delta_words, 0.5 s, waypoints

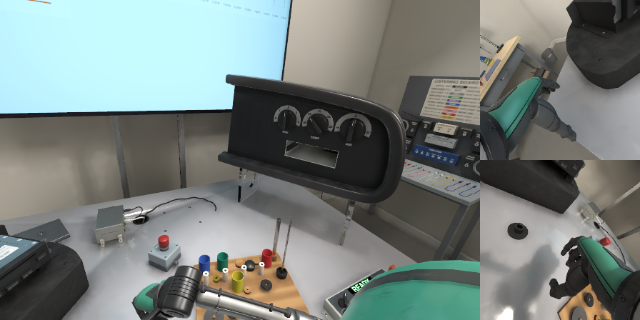R -172 550 316, -1 100 0, -79 0 62, 38, tips 15 10 116, 16 83 117, 6 44 74, -10 40 66, -21 39 59. L -483 491 26, 1 100 -1, 97 -1 -23, 96, tips 15 12 123, 21 -106 124, 4 -106 125, -13 -107 122, -28 -104 102. Base. Head -42 18. Camera 1379, 2 37 93, 100 -6 0

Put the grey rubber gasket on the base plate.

R right 144 down 12 away 74 ccw 8 tipright 1 open 1t499500499i500501498m500500500r500500500l500500500 L right 0 tipaway 0 B500500500
